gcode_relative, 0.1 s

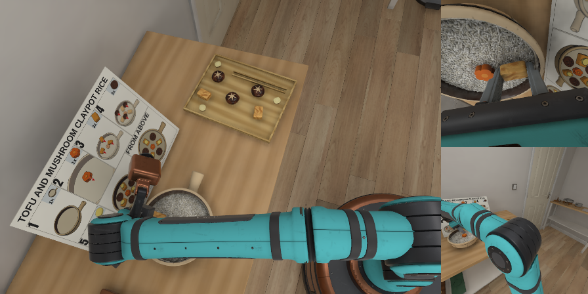R 795 90 72, -4 -38 -93, 100 -10 0, 39. Camera 528 192 898, 17 -37 -91, -97 -25 -8

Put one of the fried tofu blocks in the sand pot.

G91 G1 X-0.2 Y0.0 Z-0.9 A0.0 B0.0 C0.0 S36.6
